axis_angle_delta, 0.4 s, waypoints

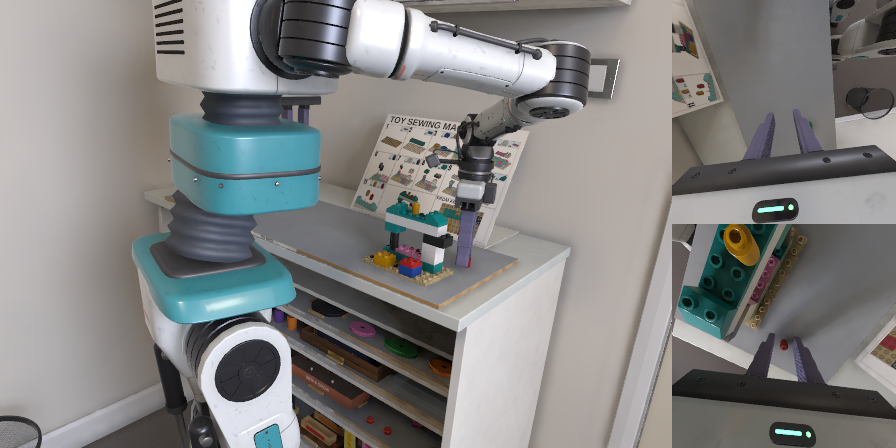R 487 -87 30, 0 0 -100, 79 62 0, 34. L 312 359 179, 0 0 -100, -97 -24 0, 34. Base. Camera -243 -771 395, 50 81 -30, 86 -51 5

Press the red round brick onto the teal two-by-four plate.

right position: 0.2 -0.1 0.0
left rotation: -0.65 0.74 0.16 0.1
